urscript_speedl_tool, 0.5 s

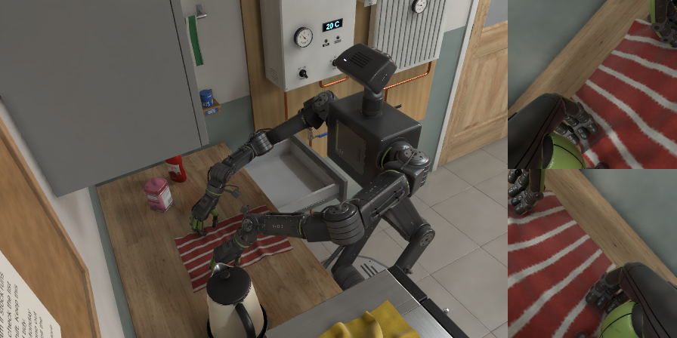R -269 1076 1008, -2 100 -2, -73 -3 -69, 37, tips 15 22 124, 21 73 125, 4 75 125, -13 73 122, -27 75 109. L -189 1077 830, -2 100 -1, 99 3 17, 36, tips 15 -22 123, 21 -73 125, 4 -74 125, -13 -73 122, -28 -75 109. Base. Camera 2002, -6 62 78, 100 9 0

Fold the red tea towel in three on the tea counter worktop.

speedl(in_tool([0.000, 0.001, 0.002, 0.00, 0.00, 0.00]), a=5) # right
rq_move(251) # right
set_thumb([0.003, 0.041, -0.009]) # right
set_index([0.000, -0.028, -0.006]) # right
set_middle([0.000, -0.016, -0.003]) # right
set_ring([0.000, -0.016, 0.000]) # right
set_little([0.000, -0.015, 0.000]) # right
speedl(in_tool([0.000, 0.000, 0.002, 0.00, 0.00, 0.00]), a=5) # left
rq_move(236) # left
set_thumb([0.004, -0.041, -0.011]) # left
set_index([0.000, 0.023, -0.004]) # left
set_middle([0.000, 0.014, -0.003]) # left
set_ring([0.000, 0.008, 0.000]) # left
set_little([-0.001, 0.007, 0.000]) # left
set_base([0.000, 0.000, 0.000])
